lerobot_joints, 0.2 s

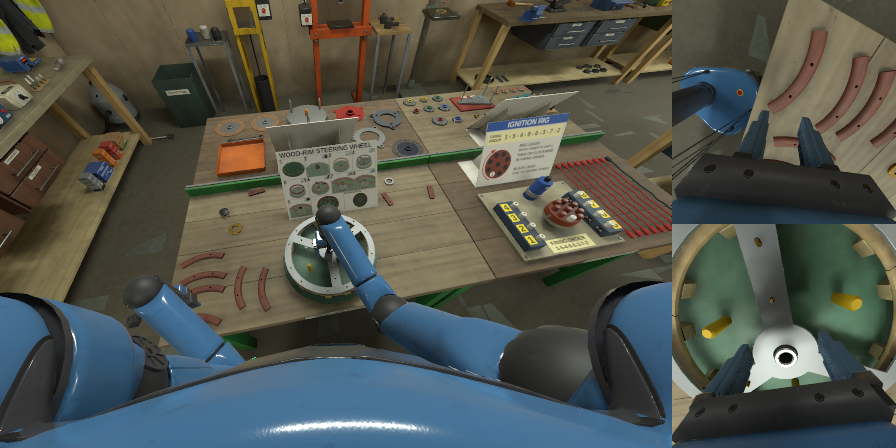R joints -29 19 83 0 -102 20, 493 14 74, 0 -1 -100, -15 99 -1, 87. L joints 50 -8 122 0 -114 -118, 267 438 105, 0 0 -100, 93 37 0, 40. Torso joints 789. Base. Camera 101 -1 848, 55 -1 -83, -2 -100 0
{"right_j1.pos": -29.2, "right_j2.pos": 19.2, "right_j3.pos": 82.7, "right_j4.pos": -0.4, "right_j5.pos": -102.1, "right_j6.pos": 20.3, "right_grip.pos": 93, "left_j1.pos": 50.0, "left_j2.pos": -8.2, "left_j3.pos": 122.1, "left_j4.pos": 0.1, "left_j5.pos": -113.9, "left_j6.pos": -118.0, "left_grip.pos": 43, "t1.pos": 789.1, "forward.pos": 0.0, "left.pos": 0.0, "turn_left.pos": 0.0}

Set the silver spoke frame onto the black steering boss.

{"right_j1.pos": -29.2, "right_j2.pos": 19.0, "right_j3.pos": 82.2, "right_j4.pos": -0.4, "right_j5.pos": -101.3, "right_j6.pos": 20.2, "right_grip.pos": 83, "left_j1.pos": 50.1, "left_j2.pos": -8.2, "left_j3.pos": 122.1, "left_j4.pos": 0.1, "left_j5.pos": -113.9, "left_j6.pos": -118.0, "left_grip.pos": 43, "t1.pos": 789.3, "forward.pos": 0.0, "left.pos": -0.1, "turn_left.pos": 0.0}
